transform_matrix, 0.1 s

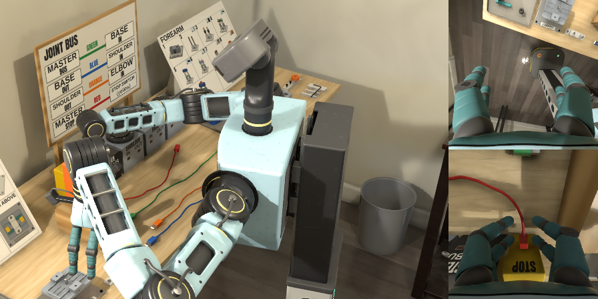R 535 -160 52, -1 0 -100, 29 96 0, 27, tips 19 -22 131, 19 21 131, -19 23 131, -19 -23 131. L 303 330 312, 0 0 -100, 0 -100 0, 112, tips 19 66 131, 19 -66 131, -19 -66 131, -19 66 131. Base. Camera -185 1251 1221, 20 -81 -55, -97 -25 2
right matrix: -0.957 0.290 -0.006 0.535 0.290 0.957 0.005 -0.160 0.007 0.003 -1.000 0.052; gripper: 0.027; thumb: 0.019 -0.022 0.131; index: 0.019 0.021 0.131; middle: -0.019 0.023 0.131; ring: -0.019 -0.023 0.131
left matrix: 1.000 0.000 -0.001 0.303 0.000 -1.000 0.000 0.330 -0.001 0.000 -1.000 0.312; gripper: 0.112; thumb: 0.019 0.066 0.131; index: 0.019 -0.066 0.131; middle: -0.019 -0.066 0.131; ring: -0.019 0.066 0.131
base: 0.000 0.000 0.000

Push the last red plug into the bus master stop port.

right matrix: -0.956 0.294 -0.005 0.523 0.294 0.956 -0.004 -0.157 0.003 -0.005 -1.000 0.072; gripper: 0.028; index: 0.019 0.022 0.131; middle: -0.019 0.022 0.131
left matrix: 1.000 0.000 0.000 0.303 0.000 -1.000 0.001 0.330 0.000 -0.001 -1.000 0.312
